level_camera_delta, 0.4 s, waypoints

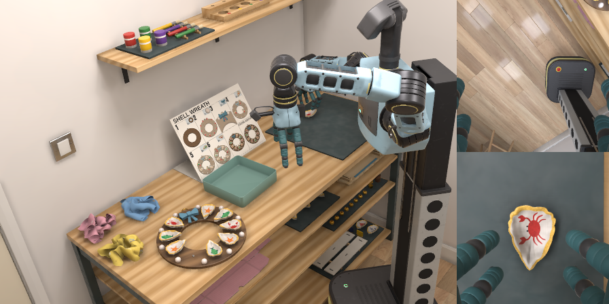R 284 1166 2268, 0 100 0, -60 0 80, 55, tips 19 -36 131, 19 36 131, -19 36 131, -19 -36 131. L 84 717 1150, 0 100 0, -9 0 100, 112, tips 19 66 131, 19 -66 131, -19 -66 131, -19 66 131. Base. Camera 1242, -5 53 85, 99 10 0

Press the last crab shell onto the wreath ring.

R502525500501500500506t500497500i500503500m500503500r500497500 L500500500
